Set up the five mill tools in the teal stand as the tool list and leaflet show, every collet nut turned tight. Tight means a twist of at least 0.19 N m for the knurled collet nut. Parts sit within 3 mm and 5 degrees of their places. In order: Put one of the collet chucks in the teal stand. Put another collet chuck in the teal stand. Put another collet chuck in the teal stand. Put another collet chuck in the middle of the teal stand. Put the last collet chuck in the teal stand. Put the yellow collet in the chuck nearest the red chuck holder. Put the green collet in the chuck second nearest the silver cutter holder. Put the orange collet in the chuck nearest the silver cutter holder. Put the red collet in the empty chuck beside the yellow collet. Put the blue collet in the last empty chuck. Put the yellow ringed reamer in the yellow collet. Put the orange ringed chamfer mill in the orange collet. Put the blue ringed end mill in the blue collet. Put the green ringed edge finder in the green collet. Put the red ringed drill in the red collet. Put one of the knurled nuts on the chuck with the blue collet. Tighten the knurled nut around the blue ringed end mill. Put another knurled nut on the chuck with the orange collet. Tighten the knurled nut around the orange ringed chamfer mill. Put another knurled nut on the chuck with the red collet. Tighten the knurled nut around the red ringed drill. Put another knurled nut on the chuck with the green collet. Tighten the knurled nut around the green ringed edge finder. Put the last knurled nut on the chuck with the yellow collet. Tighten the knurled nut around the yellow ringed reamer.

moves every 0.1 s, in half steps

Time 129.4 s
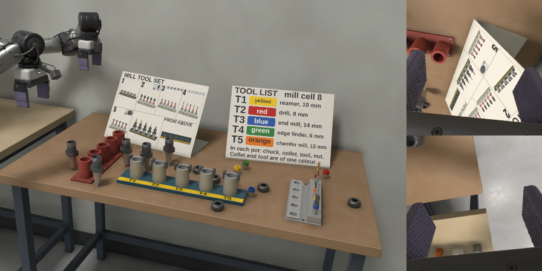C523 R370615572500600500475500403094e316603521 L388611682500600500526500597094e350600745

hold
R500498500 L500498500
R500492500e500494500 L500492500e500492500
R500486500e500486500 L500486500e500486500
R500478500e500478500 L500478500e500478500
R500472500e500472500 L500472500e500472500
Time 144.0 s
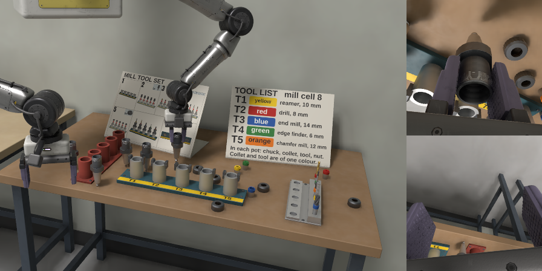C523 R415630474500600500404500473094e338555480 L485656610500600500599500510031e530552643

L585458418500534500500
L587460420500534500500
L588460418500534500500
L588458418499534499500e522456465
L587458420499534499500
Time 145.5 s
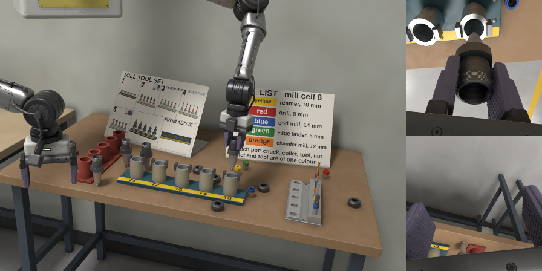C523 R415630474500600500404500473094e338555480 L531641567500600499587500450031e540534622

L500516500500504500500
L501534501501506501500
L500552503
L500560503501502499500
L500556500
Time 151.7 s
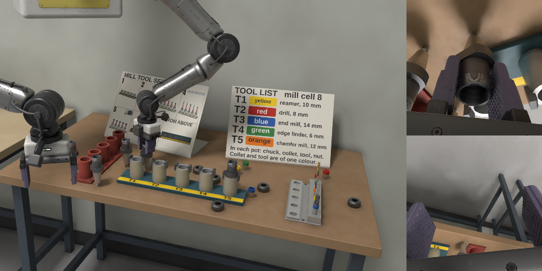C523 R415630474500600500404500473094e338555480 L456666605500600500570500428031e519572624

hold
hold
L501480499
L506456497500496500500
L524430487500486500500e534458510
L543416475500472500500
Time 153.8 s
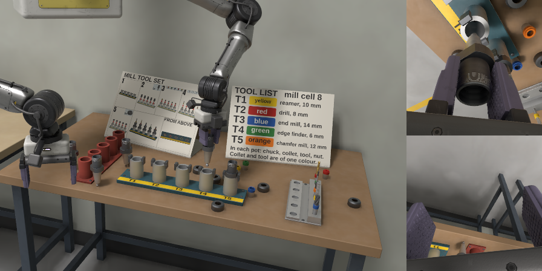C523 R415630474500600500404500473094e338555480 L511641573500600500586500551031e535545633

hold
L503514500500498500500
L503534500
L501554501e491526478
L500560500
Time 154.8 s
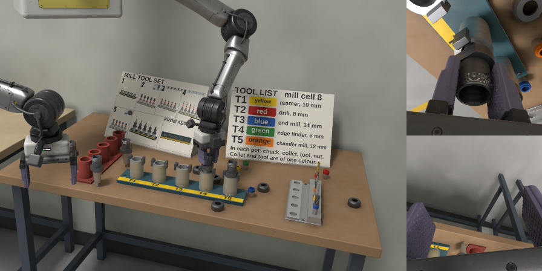C523 R415630474500600500404500473094e338555480 L511659573500600500586500551031e531555626

L501518501
hold
L501500499
hold
hold
L500496500
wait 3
L501500499500500500515
L501500499500500500510
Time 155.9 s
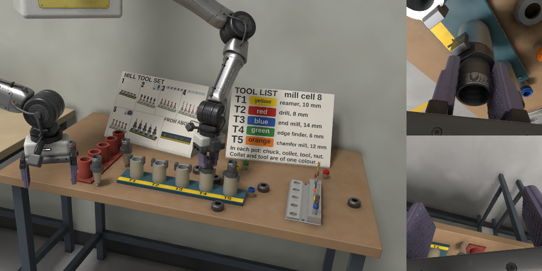C523 R415630474500600500404500473094e338555480 L511662573500600500586500551031e530556626

hold
L500500500
hold
hold
hold
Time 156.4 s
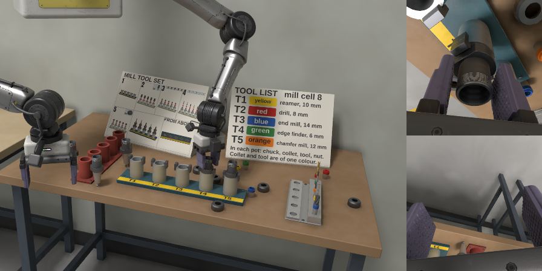C523 R415630474500600500404500473094e338555480 L511662573500600500586500551041e530556626

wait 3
E506503
E527516
E559535
E589553
E605562
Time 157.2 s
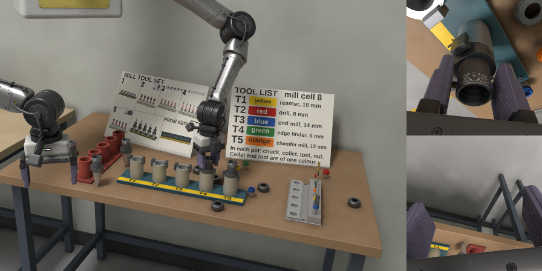C523 R415630474500600500404500473094e338555480 L511662573500600500586500551041e530556626

E599558
E573543
hold
hold
hold
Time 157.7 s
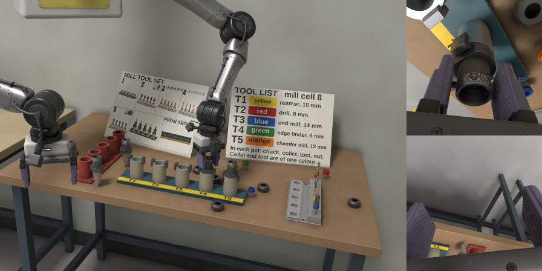C523 R415630474500600500404500473094e338555480 L511662573500600500586500551041e530556626

hold
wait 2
L500496500
L502476499
L499454502500502500500
L479434514500514500500
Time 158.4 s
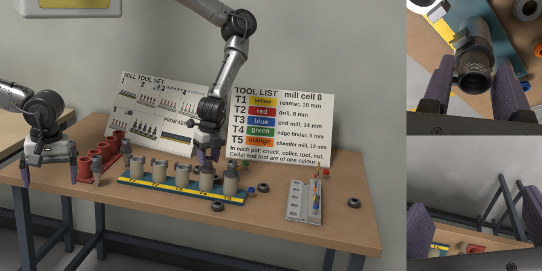C523 R415630474500600500404500473094e338555480 L511657573500600500586500551041e532553627

L452430529500532500512
L422460549500554500500
L399496564500570500500
L386516571502576501500e490522501
L384516570501576502500e486530493
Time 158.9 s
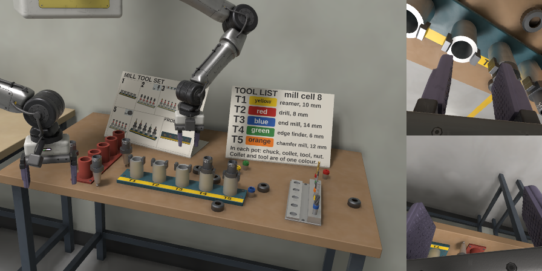C523 R415631474500600500404500473094e338555480 L490649586500600500600500505048e532551633

L388516569500576500500e481538491
L386518571500576500500e474548488
L386518571500578500500e470554481
L388516569500576500500e465558476
L394516567500574500500e459562471
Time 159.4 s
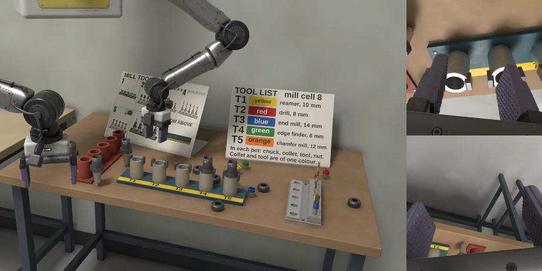C523 R415630474500600500404500473094e338555480 L461654604500600500579500439053e525564629

L401514563502568499500
L422512549502554499500
L447508533500536500500
L475504517500518500500
L491500506
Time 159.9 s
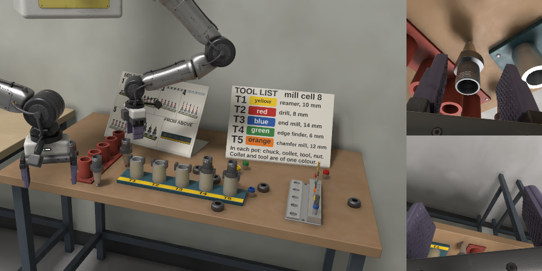C523 R415630474500600500404500473094e338555480 L443656615500600500547500412053e517575624

hold
hold
L483510492
L469520483501500502500
L463528479
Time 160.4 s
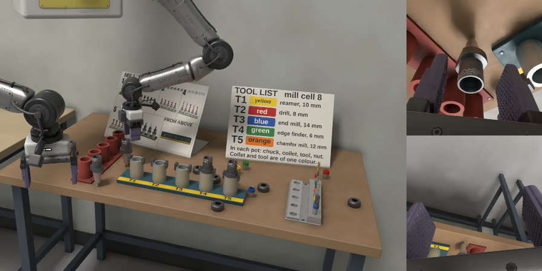C523 R415630474500600500404500473094e338555480 L440658614500600500547500412053e514578622

L471532483
L483534492e476520481
L491532496
L499520498
hold
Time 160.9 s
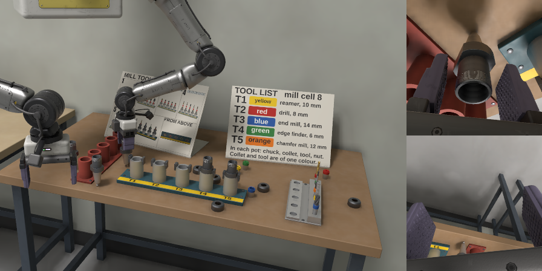C523 R415630474500600500404500473094e338555480 L436666611500600500547500412053e508583618

hold
L500498500500498500468
hold
L500500500500500500500
hold
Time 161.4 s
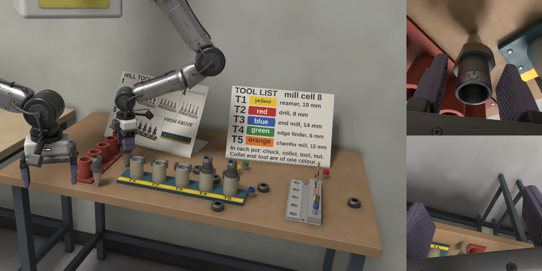C523 R415630474500600500404500473094e338555480 L436666611499600500547500412050e508583619

L500500500
hold
hold
hold
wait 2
L500474500
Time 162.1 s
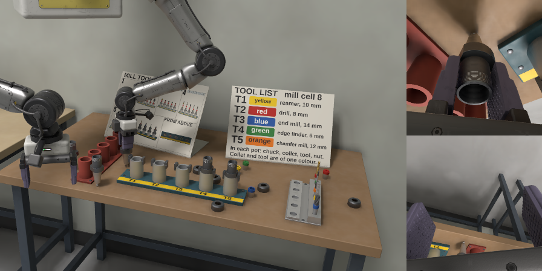C523 R415630474500600500404500473094e338555480 L436666611499600500547500412031e508583619

L505446497500496500500
L519414485500482500500
L537396469500466500500e550450518
L561404449500446500500e558438522
L578430434500430500500e555436527
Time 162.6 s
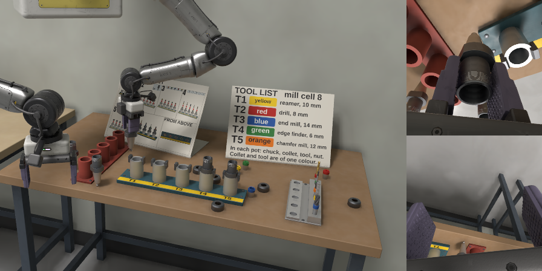C523 R415630474501600500404500473094e338555480 L443645605499600500567501425031e519573623

L587454430500422500500e547440529
L588468427500420500500
L588476427499420498500
L583482431499424498500
L560504451500446500500
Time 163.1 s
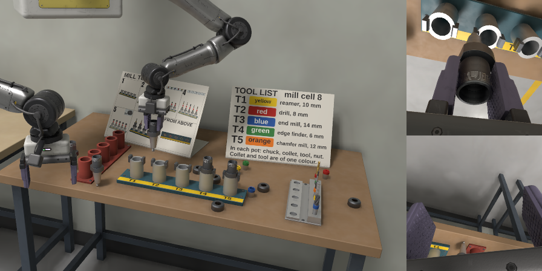C523 R415630474501600500404500473094e338555480 L463637588499600500598501481031e528560629

L532524473498472501500
L510522491500490500500
hold
L502498499499500498500
hold
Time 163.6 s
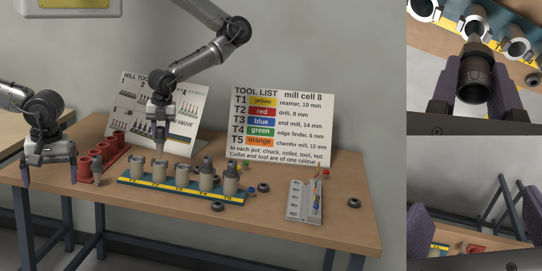C523 R415630474500600500404500473094e338555480 L470641583500600500600500501031e528560629

L500496500500500500500
L500496500
hold
L500500500
L498516501500498500500
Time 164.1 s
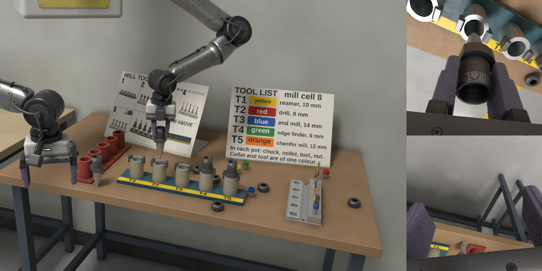C523 R415630474500600500404500473094e338555480 L470641583500600500600500501031e528560629

L498534501500496500500e492514492
L498552501e487520489
L500558500e484524488
L500554500
L500542500
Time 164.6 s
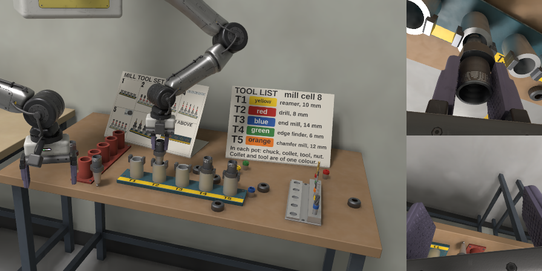C523 R415631474500600500404500473094e338555480 L469654583500600500600500503031e524566627

L501530502
L502522499
L502520499
L500518500
hold
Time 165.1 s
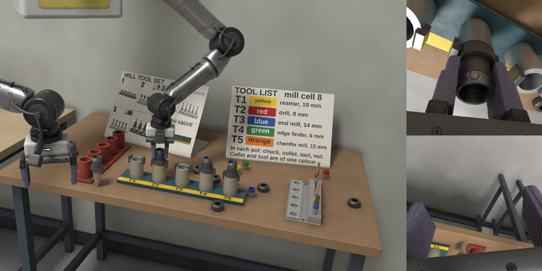C523 R415630474500600500404500473094e338555480 L470662583500600500600500503031e522569626

L500500500
hold
hold
L500498500
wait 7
L500500500500500500515
L500500500500500500510
hold
hold
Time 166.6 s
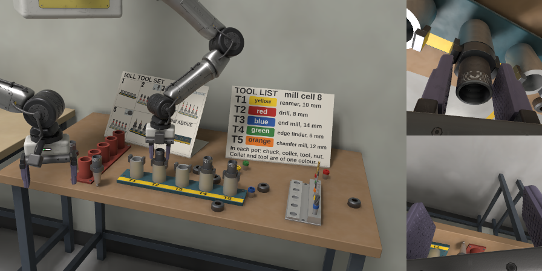C523 R415630474500600500404500473094e338555480 L470662583500600500600500503046e522569626

hold
hold
hold
hold
L500478500
L500452500
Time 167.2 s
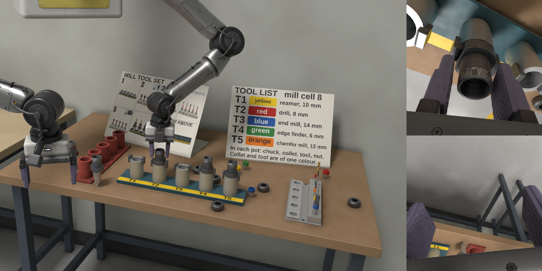C523 R415630474500600500404500473094e338555480 L469660583500600500600500503041e522568626

L500418500
L491402498500498500512
L451428496500488500500
L409472493500480500500e467546469
L380512492500476500500e439578456
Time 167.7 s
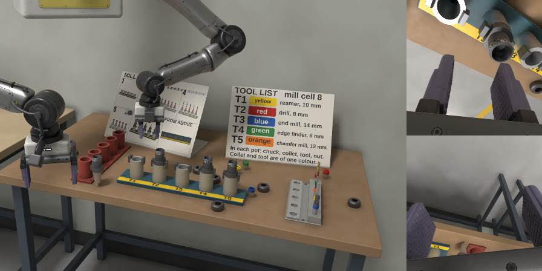C523 R415630474500600500404500473094e338555480 L457643582500600499599500512046e523567626

L376530491500474500500e421590459
L376538493500472500500e408590466
L378538493500472500500e402582472
L380538492500474500500e397574478
L388536492500476500500e400562481
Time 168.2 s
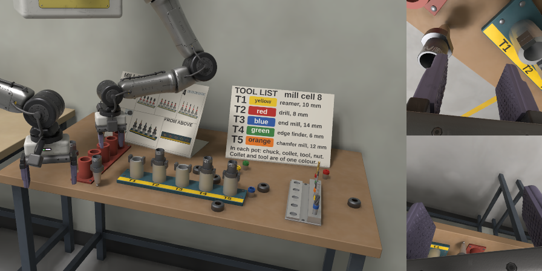C523 R415630474500600500404500473094e338555480 L425653580500600500593500536053e499589618

L412526494500480500500
L439518495500486500500
L470510497
L492504500500498500500
hold
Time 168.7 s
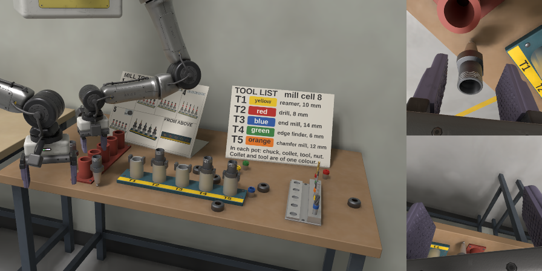C523 R415630474500600500404500473094e338555480 L414656579500600500590500544053e486596616

hold
L508508483
L517518469501500502500
L519526464
L513532472
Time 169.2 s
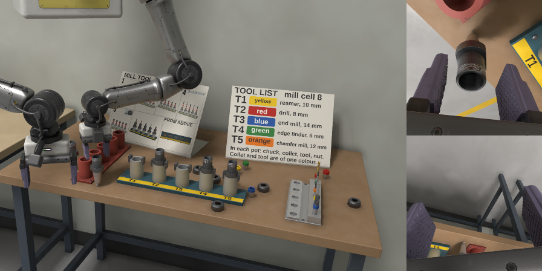C523 R415630474500600500404500473094e338555480 L417660575500600500590500544053e487596614

L508534481
L504530493e496500491
L502518499
hold
hold
L500500500500500500468
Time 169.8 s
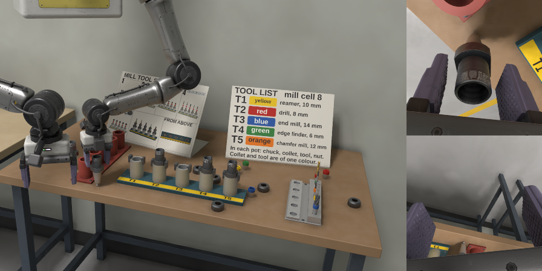C523 R415630474500600500404500473094e338555480 L418666572499600500590500544053e486596612

hold
hold
hold
hold
hold
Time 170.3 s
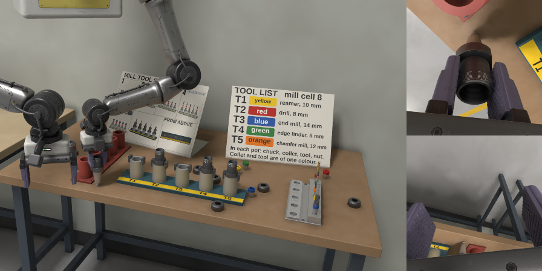C523 R415630474500600500404500473094e338555480 L418666572499600500590500544031e486596612

hold
hold
L500476500
L504448501
L515414500498506501500
L531394500500512500500e552474493
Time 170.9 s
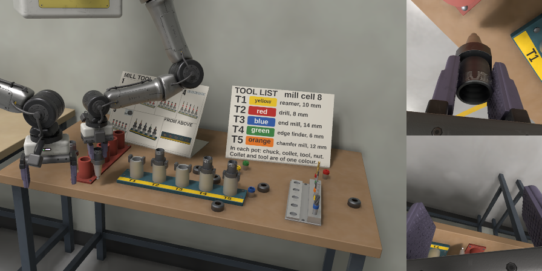C523 R414630474500600500404500473094e338555480 L419656572499600500590501543031e489594613

L554392502500520500500e572460489
L578404504500530500500e586446496
L601428508500538500500e600430509
L614448509500544500500e604418518
L624466509500548500500e601408529
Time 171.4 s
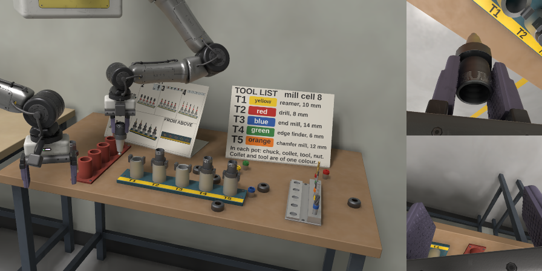C523 R415630474501600500404500473094e338555480 L441634574499600500599501515031e512579613

L627476510500548500500e591402538
L627480510499548498500e580400545
L627480510499550498500e567400551
L629482510502550499500e555402554
L625490511502546499500e541414553
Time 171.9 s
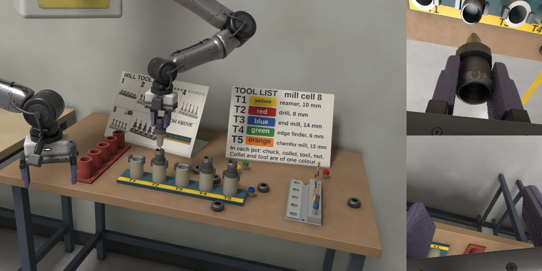C523 R415630474501600500404500473094e338555480 L474629577499600501596501471031e532553626

L601516508499538498500e522446538
L572544506499528498500e507480517
L538556502500516500500e498504499
L515550500500506500500
L502528499
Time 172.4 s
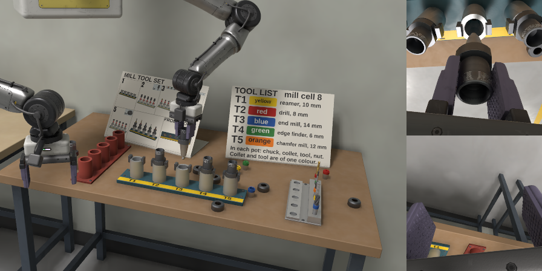C523 R415630474500600500404500473094e338555480 L490640578500600501587501451031e534548630

L498508501
hold
hold
L502522499500502500500
L501548498500504500500
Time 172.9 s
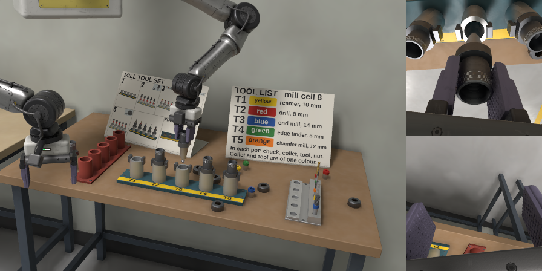C523 R415630474500600500404500473094e338555480 L491643578500600500587500451031e534550629

L499566498500504500500
L498568501
L501554502
L500536500
L502524499
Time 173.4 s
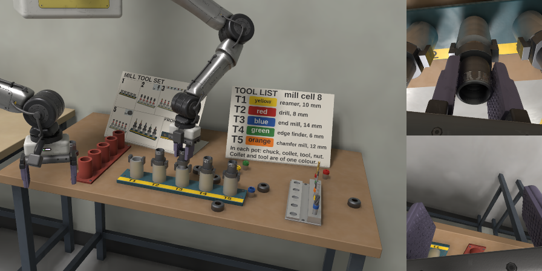C523 R415630474500600500404500473094e338555480 L490658578500600500586500449031e529558625

L500522500
L502514499
hold
hold
L500496500
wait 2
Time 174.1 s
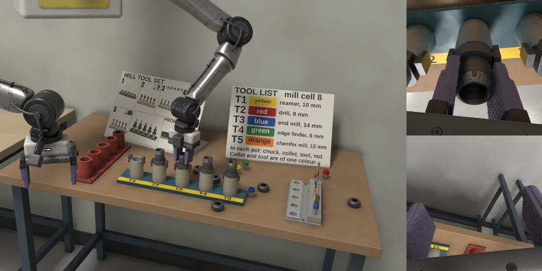C523 R415631474500600500404500473094e338555480 L490661578500600500586500449031e528560624

hold
L500500500500500500514
L500500500500500500510
hold
hold
hold
